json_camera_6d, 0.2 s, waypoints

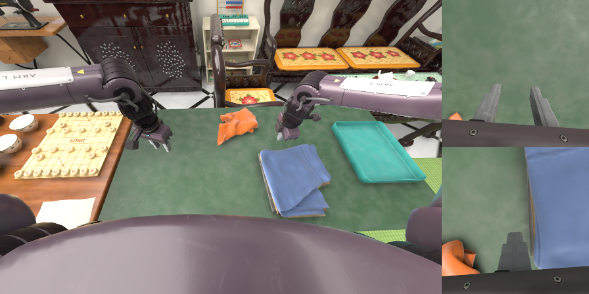R 270 -44 669, 6 42 91, 13 90 -42, 0. L -224 0 568, 0 53 85, -96 -25 16, 40. Base. Head 2 58. Camera 1413, 0 -53 -85
{"right": {"position": [0.270, -0.044, 0.669], "rotation": [0.990, -0.138, 0.004, 0.127, 0.897, -0.423], "gripper": 0.000}, "left": {"position": [-0.224, 0.000, 0.568], "rotation": [-0.294, 0.810, -0.508, -0.956, -0.248, 0.158], "gripper": 0.040}, "base": [0.000, 0.000, 0.000], "head": [0.038, 1.004]}

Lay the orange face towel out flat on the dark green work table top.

{"right": {"position": [0.271, -0.044, 0.669], "rotation": [0.991, -0.136, 0.007, 0.126, 0.897, -0.423], "gripper": 0.000}, "left": {"position": [-0.223, 0.000, 0.567], "rotation": [-0.294, 0.809, -0.508, -0.956, -0.249, 0.156], "gripper": 0.040}, "base": [0.004, 0.016, -0.001], "head": [0.038, 1.004]}
